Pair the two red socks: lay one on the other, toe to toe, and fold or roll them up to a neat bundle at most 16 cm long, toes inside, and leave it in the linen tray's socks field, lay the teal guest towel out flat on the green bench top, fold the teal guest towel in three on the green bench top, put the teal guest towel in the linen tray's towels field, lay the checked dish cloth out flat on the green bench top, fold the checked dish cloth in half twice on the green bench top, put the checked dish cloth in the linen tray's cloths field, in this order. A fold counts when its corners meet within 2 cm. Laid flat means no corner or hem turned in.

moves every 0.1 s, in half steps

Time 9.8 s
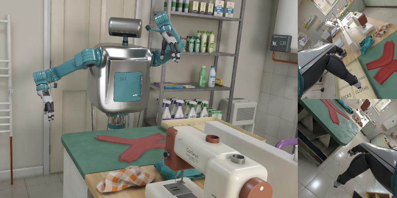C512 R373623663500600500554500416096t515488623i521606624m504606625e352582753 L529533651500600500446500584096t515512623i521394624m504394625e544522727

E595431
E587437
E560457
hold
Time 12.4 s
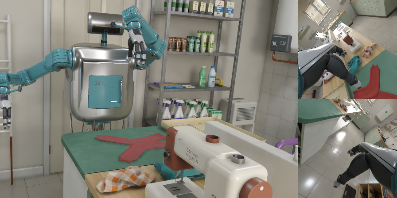C512 R336623622500600500543500410096t515488623i521606624m504606625e325582713 L489533592500600500456500590096t515512623i521394624m504394625e513522665

hold
hold
hold
hold
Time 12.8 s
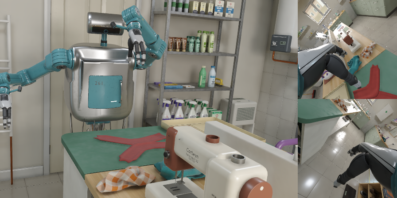C512 R335623622500600500543500410096t515488623i521606624m504606625e325582713 L488533591500600500456500590096t515512623i521394624m504394625e513522666

E506506
E523523
E542542
E549549
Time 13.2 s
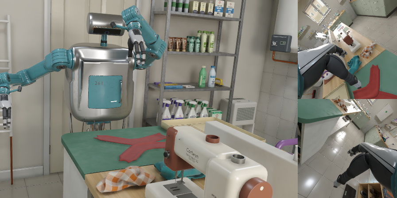C512 R335623622500600500543500410096t515488623i521606624m504606625e325582713 L488533591500600500456500590096t515512623i521394624m504394625e513522666

E536537
hold
hold
hold
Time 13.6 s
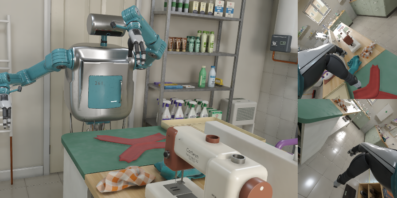C512 R335623622500600500543500410096t515488623i521606624m504606625e325582713 L488533591500600500456500590096t515512623i521394624m504394625e513522666

hold
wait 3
Re513522497
Re524544492
Re531554487
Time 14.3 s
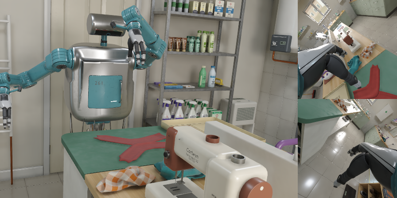C512 R335623622500600500543500410096t515488623i521606624m504606625e327587712 L488533591500600500456500590096t515512623i521394624m504394625e513522666

Re532552485
R509494496t500503501i500497501m500496500e526544479 L507506504t500497501i500503501m500504500
R536478482500496500500t500509501i500491501m500491500 L526524515500502500500t500491501i500509501m500509500e546512512
R562460471500492500500t500511501i500489501m500488500 L546540525t500489501i500511501m500512500e576514527
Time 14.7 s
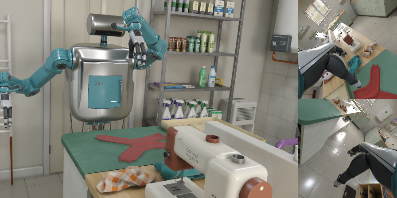C512 R338621620500600500544499410096t515491624i521602625m504602625e332595708 L490535593500600500457501590096t515509624i521398625m504398625e517524666

R573452470502492501500t500511500i500488500m500488500 L558546531500502500500t500489500i500512500m500512500e585512536
R573454470502494501500t500511500i500489500m500488500 L557548533t500489500i500511500m500512500e580514540
R573460470500492500500t500512500i500489500m500488500 L554548531502504501500t500488500i500511500m500512500
R573466470498492499500t500513500i500488500m500488500 L552548526t500487500i500512500m500512500
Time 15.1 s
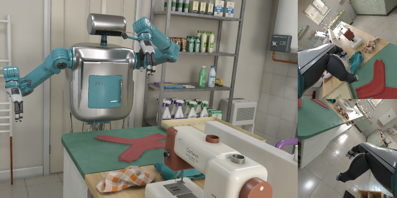C512 R352613614499600500549501413070t515504624i521589626m504589625e326593696 L501544599501600499458501591070t515496624i521411626m504411625e534528674

R576470469499492497500t500512500i500489500m500488500 L551544523502504501500t500488500i500511500m500512500
R575470471501492498500t500511500i500488500m500488500 L551544523t500489500i500512500m500512500
R574468472500492500500t500510500i500489500m500488500 L548544524500502500500t500490500i500511500m500512500
R576468473500492500500t500509500i500494500m500495500 L545544522500502500500t500491500i500506500m500505500
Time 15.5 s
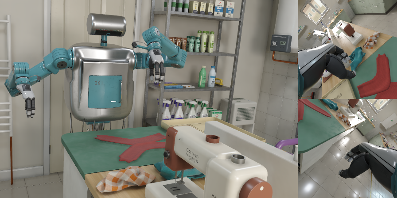C512 R370605607499600501554501416038t515519624i521573626m504572625e322590679 L514555604501600500460500592038t515481624i521427626m504428625e545535681

R578472474498492499500t500502500i500496500m500496500 L543546522502504501500t500498500i500504500m500504500e538526537
R578478474499492497500t500503500 L541548521t500497500
R577486476501492498500t500502499i500496499m500497499 L538548522500502500500t500498499i500504499m500503499
R577490476500492500500t500500499i500499500m500499500 L537546521500502500500t499500500i500501500m500501500
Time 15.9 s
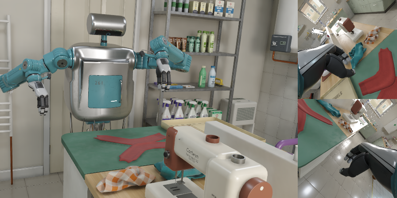C512 R387600601499600501559501419029t515524624i521568625m504568625e320580660 L522565609500600500462500593030t515476624i521432625m504432625e553542688

R576490478498492499500t500502500i500498500m500499500 L536546518500504500500t500499500e524538532
R569490479499492497500t500507499i500496499m500498500 L530544515
R554492482499494497500t501513498i500492498m500496499e505422445 L521534511
R538496486499496497500t500500501i500502500m500501500e513456462 L513524506t500499500
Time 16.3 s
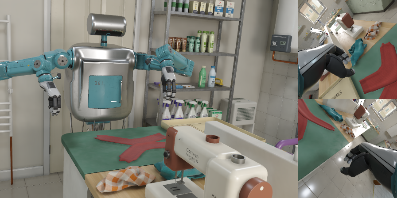C512 R401598597499600500563501423020t515530623i521564624m504566625e320562645 L529574612500600500464500593029t515475624i521432626m504432625e557548694

R532498485t500495501 L508520506500502500500
R535500484501496498500 L508520506
R552502481 L514530507
R570502477500496500500 L521542508
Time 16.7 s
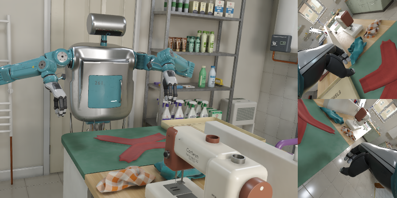C512 R409598593500600501565501424027t515525624i521568625m504568625e328570637 L531579613500600500465500594028t515475624i521432626m504432625e558551697

R580504475498496499500 L521548508500502500500
R581506476 L521548508
R577508476500498500500 L518546509500502500500
R575510475500496500500 L520546510
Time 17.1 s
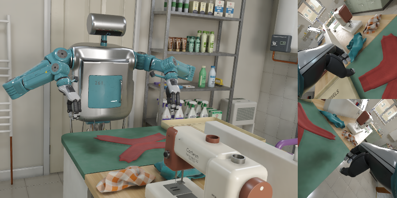C512 R426600587499600501566501425028t515525624i521568625m504568625e347581626 L536589615500600500466500594028t515475624i521432626m504432625e560556702

R577516476 L519546507
R580520480498498499500 L518544504500502500500
R580522479498498499500 L515544505
R580520480498496499500 L514546507
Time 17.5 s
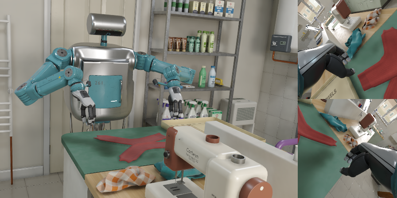C512 R441603583499600501568501427028t515525624i521568625m504568625e364585620 L539598616500600500467500594028t515475624i521432626m504432625e561560706

R578524479 L513546509
R576528478498498499500 L514546507499502502500
R576532478498498499500 L515544505e504510515
R578534479499498497500 L515544505500502500500
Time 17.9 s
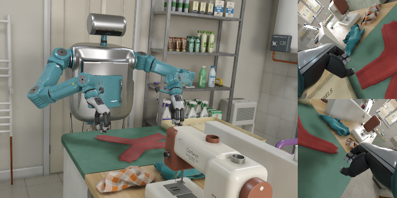C512 R460609577499600501570501428028t515525624i521568625m504568625e379587618 L542609618500600500468500595028t515475624i521432626m504432625e562564709

R580538480499496497500 L513544504
R582542479 L510546503500502500500
R583544477498498499500 L508542502
R582546479498498499500 L508542502
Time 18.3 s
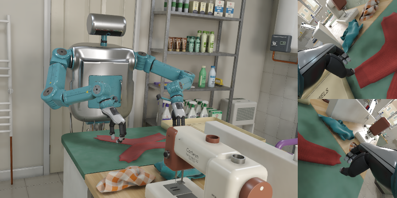C512 R475617573499600501571501430028t515525624i521568625m504568625e396586618 L545618618500600500469500595028t515475624i521432626m504432625e562567711

R581548480498498499500 L504542500
R580548480499498497500 L504544497500502500500
R552534486499498497500 L504532497
R521516495
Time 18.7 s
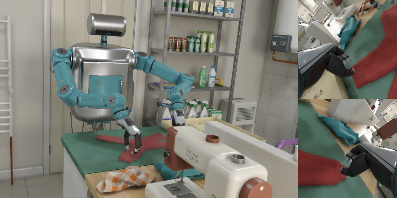C512 R493627568499600501573501431028t515525624i521568625m504568625e413582621 L546627618500600500470500595028t515475624i521432626m504432625e560571711

hold
hold
R496508500 L499508502
R493516501 L498518504
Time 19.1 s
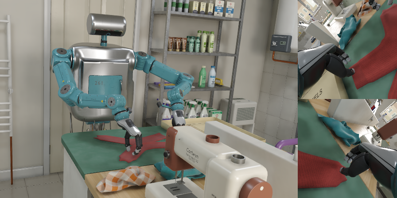C512 R493628568500600500573500431028t515525624i521568625m504568625e413583622 L546628618500600500470500595028t515475624i521432626m504432625e560571711

R492518503 L496520503
R494518504 L497518501
R494518504 L499518502498500499500
R494518504 L500518504
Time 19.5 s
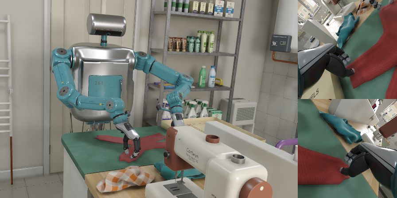C512 R491632569500600500573500431028t515525624i521568625m504568625e411585622 L545632619500600500470500595028t515475624i521432626m504432625e560573712

L501512503
L500504500
R500500500
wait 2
R500502500 L500502500
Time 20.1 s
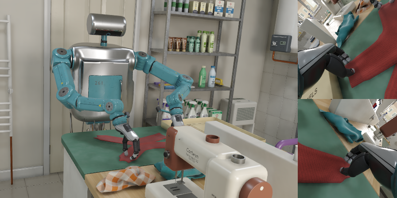C512 R491633569500600500573500431028t515525624i521568625m504568625e411586623 L545633619500600500470500595028t515475624i521432626m504432625e560574712

R500506500 L500504500
R500508500 L500506500
R500506500 L500506500
R500506500 L500506500
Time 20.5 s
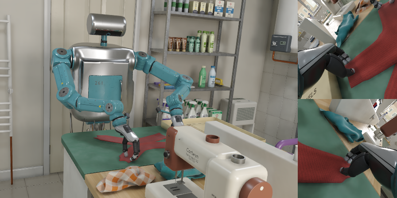C512 R491634569500600500573500431028t515525624i521568625m504568625e411586623 L545634619500600500470501595028t515475624i521432626m504432625e559574712

R500506500 L500506500
R500506500 L500506500
R500506500 L500508500
R500508500
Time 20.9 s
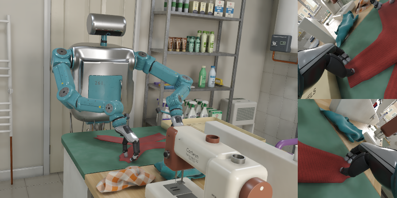C512 R491635569500600500573500431028t515525624i521568625m504568625e411586623 L545635619500600499470501595028t515475624i521432626m504432625e559575712

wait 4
Rt500505500i500496500m500495500 Lt501495500i500506500m500505500
hold
Ri500496500 Li500506500m500505500
Rt500505500i500495500m500495500 L502506501t500495500i500506500m500505500
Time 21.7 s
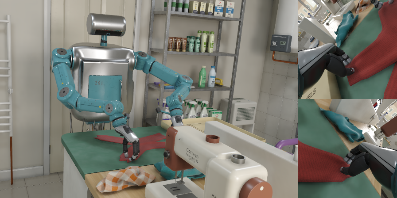C512 R491635569500600500573500431021t515528624i521565625m504564625e411586623 L545635619500600500470500595020t515472624i521437626m504436625e559575712

Rm500495500 Li500506500m500505500
R498506499t500504500i500495500m500495500 Lt500496500i500506500m500505500
Rt500505500i500495500m500495500 Lt500495500i500507500m500505500
Rt500505500i500495500m500495500 Lt500495500i500507500m500505500
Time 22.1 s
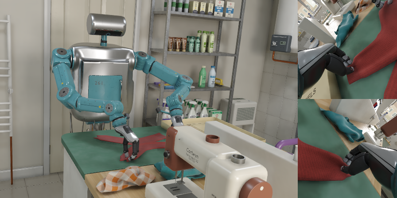C512 R491635569500600500573500431012t515531624i521559625m504558625e411586623 L545635619500600500470500595010t515468625i521444626m504442625e559575712

R501508498t500505500i500495500m500495500 L500508500t500495500i500507499m500505500
Rt500505500i500495500m500495500 Lt500494500i500507498m500505500
Rt500506500i500495500m500495500 Lt500494500m500506500
Rt500506500i500494500m500495500 Lt501498500m500506500
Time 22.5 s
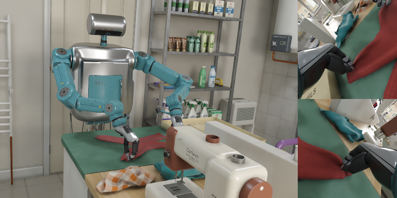C512 R491635569500600500573500431002t515536625i521554626m504553626e411586623 L545635619500600499470501595001t514465625i521450625m504448626e559575712

Rt500507500i500494499m500494500 L503508499t501496499i500502499m500504499
Rt500503499m500497499 Lt502483495i499509497m500504497
R498508499t502516494i499490496m500494497 Lt503471489i498516493m500507495
Rt503529488i498482492m501490494 Lt505464483i497522489m501510494
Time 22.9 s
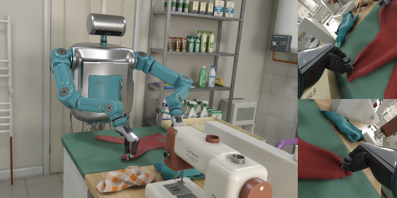C512 R491635569500600500573500431000t515537625i521550626m504550626e411586623 L545635619500600499470501595000t515463625i521450625m504452625e559575712

Rt504537482i497477488m501488493
Lt505465483i498523488
hold
hold
R500498500500502500500 L499498502
